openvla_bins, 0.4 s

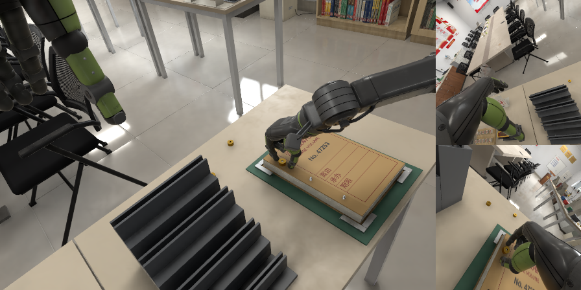R 155 36 710, 17 73 67, -70 -39 60, 14, tips 14 26 125, 15 66 125, 6 43 74, -10 40 65, -21 39 59. L -130 -42 255, 16 73 66, 83 26 -49, 96, tips 15 12 123, 21 -106 124, 4 -106 125, -13 -107 122, -28 -104 102. Camera 567, -16 -73 -66

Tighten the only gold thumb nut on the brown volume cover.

127 126 128 128 128 128 39 129 129 128 128 128 128 128 128 128 128 128 128 128 128 128 128 128 128 128 128 128 255 128 128 128 128 128 128 128 128 128 128 128 128 128 128 128
